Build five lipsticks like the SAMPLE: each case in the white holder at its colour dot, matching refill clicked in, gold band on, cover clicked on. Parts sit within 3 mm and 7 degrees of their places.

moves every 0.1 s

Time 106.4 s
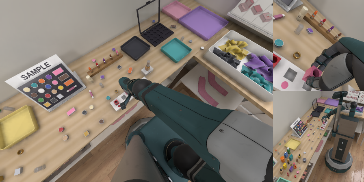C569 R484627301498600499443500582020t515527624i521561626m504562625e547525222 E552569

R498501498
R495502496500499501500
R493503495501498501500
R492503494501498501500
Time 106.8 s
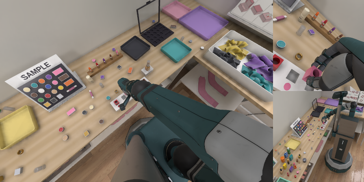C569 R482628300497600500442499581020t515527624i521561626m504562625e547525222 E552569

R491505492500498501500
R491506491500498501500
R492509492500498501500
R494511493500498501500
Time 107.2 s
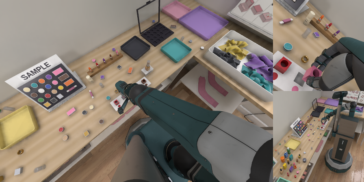C569 R478631297496600500439498579020t515527624i521561626m504562625e546525223 E552569

R496511496
R498509498
R500508499
R500506500
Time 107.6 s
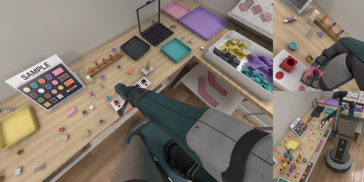C569 R477635296495600500438497579020t515527624i521561626m504562625e544525226 E552569

R500504500
R500503499
hold
hold
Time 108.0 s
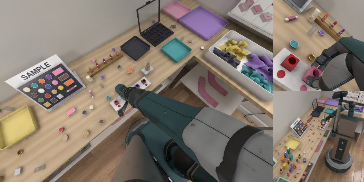C569 R477636296495600500438497579020t515527624i521561626m504562625e543525226 E552569

hold
hold
hold
R501500501
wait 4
R500501501
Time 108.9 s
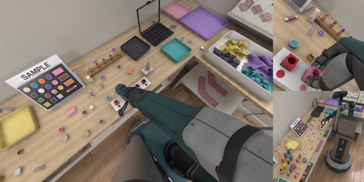C569 R478636296495600500438497579020t515527624i521561626m504562625e543525227 E552569

R500503502
R501504501
R501504500
R500503500
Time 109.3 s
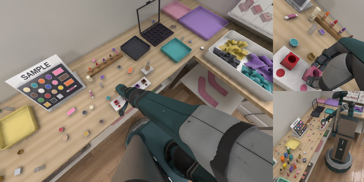C569 R478638296496600500438497579020t515527624i521561626m504562625e542525228 E552569

R500504500500500500500
R500504500
R501504499
R500504500
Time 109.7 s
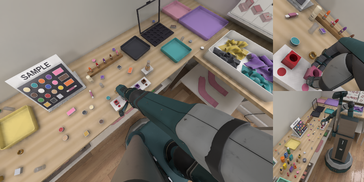C569 R478640296496600500438497579020t515527624i521561626m504562625e541525229 E552569

R500504500
R500503500
R500502499
hold
hold
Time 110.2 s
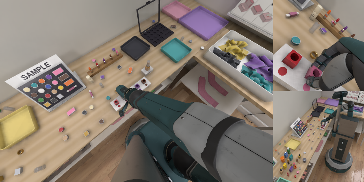C569 R477641296496600500438497579020t515527624i521561626m504562625e540526230 E552569

R500500500
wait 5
Rt501509498i499493498m500498499
Rt501500500i500499500m500499500
Rt500498500i500502500m500502500
Rt500496500i500504500m500504500
Rt500491500i500514499m500510500
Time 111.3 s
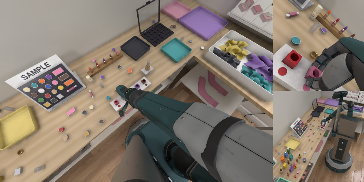C569 R477641296496600500438497579025t515524625i521563626m504564625e541526230 E552569

Rt500489500i500515499m500511500
Rt500496500i500510499
Ri500503500
hold
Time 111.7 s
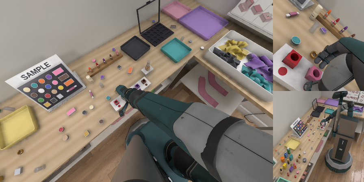C569 R477641296496600500438497579043t515517625i521576626m504575625e540526230 E552569

Ri500499500
Rt500501500
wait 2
R501497500
R501494500
R500490500
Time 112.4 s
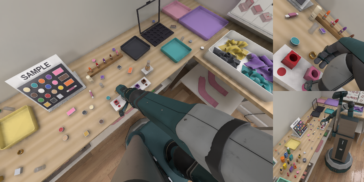C569 R478639296496600500438497579042t515518625i521575625m504575625e541525229 E552569

R498486501
R498481501
R497477499500499500500
R495473495500498499500
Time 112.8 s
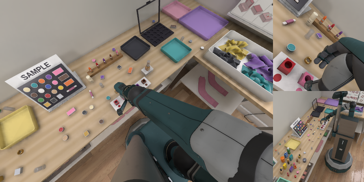C569 R477631296496600500438497578042t515518625i521575625m504575625e545525224 E552569

R493471492500496499500
R491474488500494498500
R491480486500493498500
R491486487500494498500
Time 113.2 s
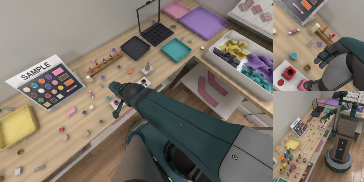C569 R473621292498600500431499573042t515518625i521575625m504575625e550525219 E552569

R493490489500495499500
R495494493500497499500
R497497495500498499500
R498499498
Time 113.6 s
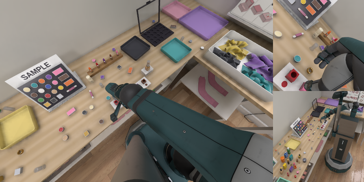C569 R472619289500600500428500570042t515518625i521575625m504575625e551525217 E552569

R499499499
R499500499500500500500
hold
R500500500
hold
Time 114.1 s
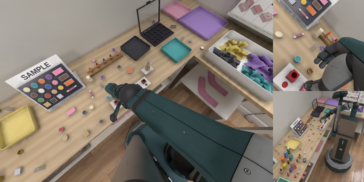C569 R472619289500600500428500569042t515518625i521575625m504575625e551525217 E552569

B498500500
B491500500
B480500500
B470500500
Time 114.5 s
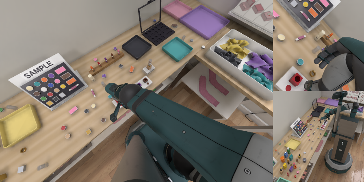C569 R471618289500600500428500569042t515518625i521575625m504575625e552525218 E552569

B460500500
B452500500
B445500500
B438500500
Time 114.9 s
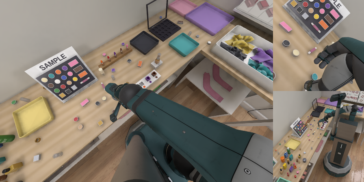C569 R471618289500600500428500569042t515518625i521575625m504575625e554525219 E552569

B433500500
B430500500
B430500500
B430500500
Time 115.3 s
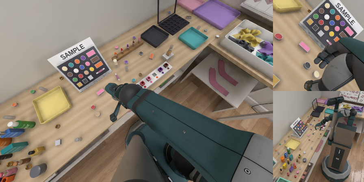C569 R472618289500600500428500570042t515518625i521575625m504575625e554525220 E552569

B431500500
B435500500
B440500500
B446500500
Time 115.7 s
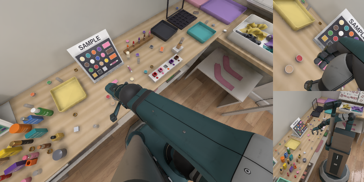C569 R472618289500600500428500570042t515518625i521575625m504575625e554525219 E552569

B454500500
B463500500
B473500500
B483500500
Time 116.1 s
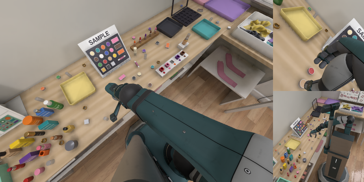C569 R472618289500600500428500570042t515518625i521575625m504575625e552525218 E552569

B493500501
B499500508
B501500520
B501500534
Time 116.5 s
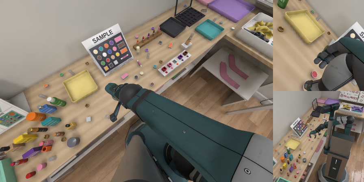C569 R472618289500600500428500570042t515518625i521575625m504575625e551525217 E552569

R499500499 B500500547
B500500557
B500500565
B500500572
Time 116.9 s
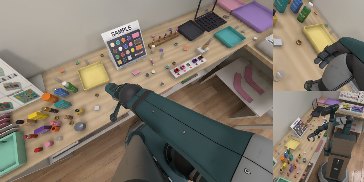C569 R471619289500600500428500569042t515518625i521575625m504575625e552525217 E552569

R500500499 B500500577
B500500578
B500500578
B500500574
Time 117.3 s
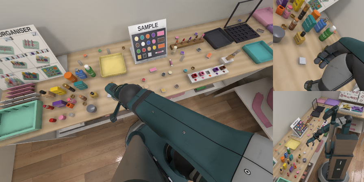C569 R471619289500600500428500569042t515518625i521575625m504575625e552525217 E552569

B500500569
B500500561
R500500500 B500500550
B500500538
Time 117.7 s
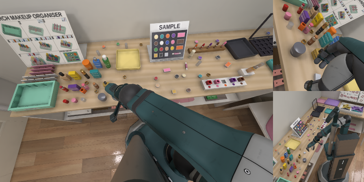C569 R471619289500600500428500569042t515518625i521575625m504575625e552525217 E552569

B500500525
B500500512
R501500501
hold
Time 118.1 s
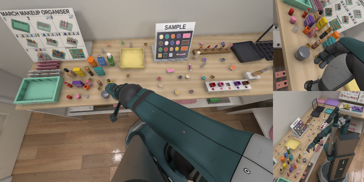C569 R472619289500600500428500570042t515518625i521575625m504575625e551525217 E552569

hold
hold
Rt502501500i500502500
Rt523509500i500512500m500509502
Rt545532489i502540492m500526503
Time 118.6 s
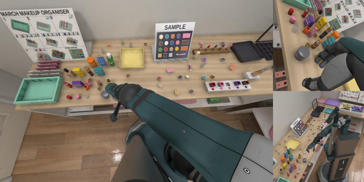C569 R472619289500600500428500570044t528522625i521583626m504580627e551525217 E552569

Rt550553472i504553482m500559491
Rt528566458i504548476m500560481
Rt498558457i503527483m501547476
Rt485536474i501510492
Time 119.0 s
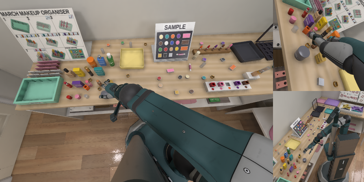C569 R472619289500600500428500570034t567594580i526638603m504647608e551525217 E552569

Rt492513490i501503497
Rt495501503i501495504m500484512
Rt493491512i502485512m500430520
Rt484484516i503480515m500395487
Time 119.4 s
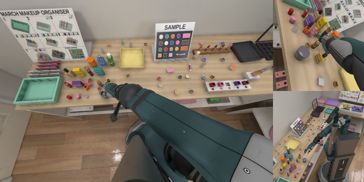C569 R472619289500600500428500570006t556596584i527629610m505605626e551525217 E552569

Rt476481514i502478514m501414449
Rt480487508m500459441
Rt488492504i500491504
Rt497497501
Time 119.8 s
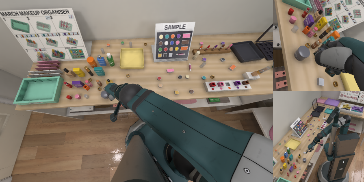C569 R472619289500600500428500570000t533580595i529611621m505540566e551525217 E552569

Rt500497500m500500496
B500500504
Rt500498499 B500500515
Rt499499500 B500500532
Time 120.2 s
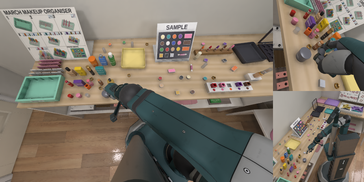C569 R472619289500600500428500570000t533578594i529610621m505541564e551525217 E552569

Rt499500500 B500500549
R499500499 B500500560
B500500564
B500500561
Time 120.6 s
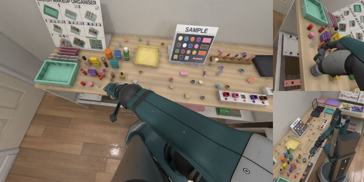C569 R471619289500600500428500569000t533578595i529610621m505540564e552525217 E552569

B500500551
B500500536
R501500500 B500500517
hold
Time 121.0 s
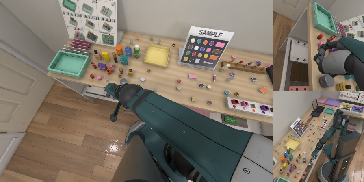C569 R472619289500600500428500570000t533578595i529610621m505540564e551525218 E552569

hold
R500500500
hold
hold
R499500503
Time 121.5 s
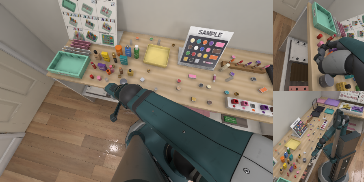C569 R472619289500600500428500570000t533578595i529610621m505540564e551525217 E552569

R498501507500501500500
R497501511499502499500
R497500514499502499500
R496501517499502499500
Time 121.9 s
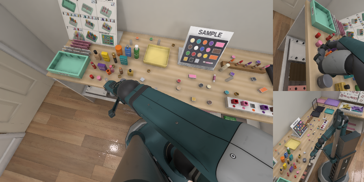C569 R471619293501600499430501571000t533578595i529610621m505540564e548525220 E552569

R496503520499503499500
R495504525498503498500
R494503528498503498500
R493503530498504498500
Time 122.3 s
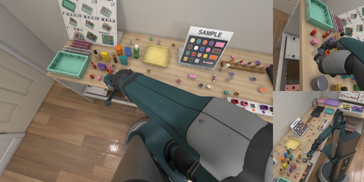C569 R468620303503600496433505574000t533578595i529610621m505540564e541525228 E552569

R494503532498504499500
R492503536499504498500
R491503538498503498500
R491503536498503498500
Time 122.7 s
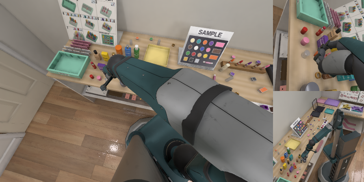C569 R465622317506600493437509577000t533578595i529610621m505540564e533528239 E552569

R492503533498503499500
R494504530499503499500
R495506526499502499500
R497511519499502499500
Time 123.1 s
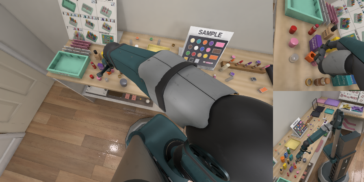C569 R462623329508599489441513579000t533578595i529610621m505540564e527533249 E552569

R498515512
R500516506
R501515502
R501512500
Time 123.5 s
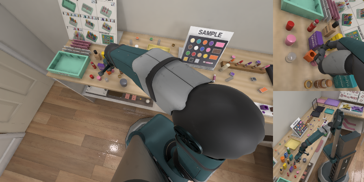C569 R461630333508599489442514580000t533578595i529610621m505540564e524535254 E552569

R500510500
R500506500
R500503500
hold
